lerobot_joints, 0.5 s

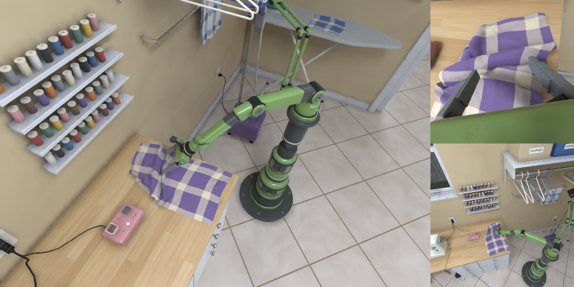R joints -5 81 42 -60 26 -116, 727 -10 815, 67 -25 -70, -36 -93 0, 104. Camera 816 718 1866, -26 -56 -78, -94 35 6
{"j1.pos": -5.0, "j2.pos": 81.1, "j3.pos": 42.1, "j4.pos": -60.2, "j5.pos": 26.2, "j6.pos": -116.4, "grip.pos": 100}

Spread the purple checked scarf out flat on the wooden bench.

{"j1.pos": 2.4, "j2.pos": 78.2, "j3.pos": 45.0, "j4.pos": -55.4, "j5.pos": 27.6, "j6.pos": -121.6, "grip.pos": 100}
